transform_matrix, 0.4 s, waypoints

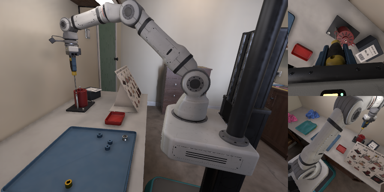R 731 -75 1049, 0 0 -100, 77 -64 0, 33. Base. Camera 156 613 1164, 19 -93 -31, -97 -22 6
matrix: 0.638 0.770 0.003 0.731 0.770 -0.638 -0.001 -0.075 0.001 0.003 -1.000 1.049; gripper: 0.033
base: 0.000 0.000 0.000

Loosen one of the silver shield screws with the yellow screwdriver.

matrix: 0.987 0.159 0.002 0.732 0.159 -0.987 -0.003 -0.075 0.001 0.004 -1.000 1.049; gripper: 0.024
